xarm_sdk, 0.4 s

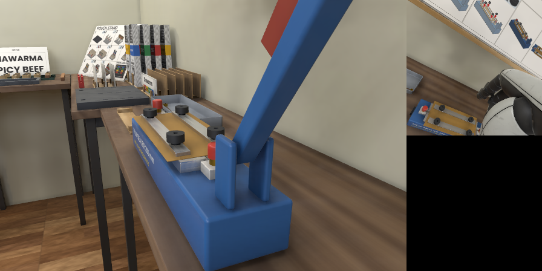R 452 -50 317, 1 0 -100, 98 -22 1, 98, tips 21 -16 175, 21 146 177, 9 61 105, -14 58 94, -30 55 85. Base. Camera 411 -507 205, 37 88 -31, 92 -39 0
arm.set_servo_cartesian([452.2, -49.7, 316.9, 179.5, -0.1, 77.5])
arm.set_gripper_position(611)
arm.move_thumb(21.1, -15.6, 175.2)
arm.move_index(21.4, 145.7, 177.1)
arm.move_middle(9.2, 61.5, 105.4)
arm.move_ring(-13.9, 57.5, 93.6)
arm.move_little(-30.4, 55.4, 84.5)
base.move(0.0, 0.0, 0.0)

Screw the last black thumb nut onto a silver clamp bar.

arm.set_servo_cartesian([451.5, -49.2, 320.7, 179.7, -0.1, 77.6])
arm.set_gripper_position(609)
arm.move_thumb(21.2, -15.3, 175.4)
arm.move_index(21.4, 148.8, 176.0)
arm.move_middle(9.1, 61.5, 105.5)
arm.move_ring(-13.9, 57.5, 93.1)
arm.move_little(-30.2, 55.3, 84.7)
base.move(0.0, -0.1, 0.0)
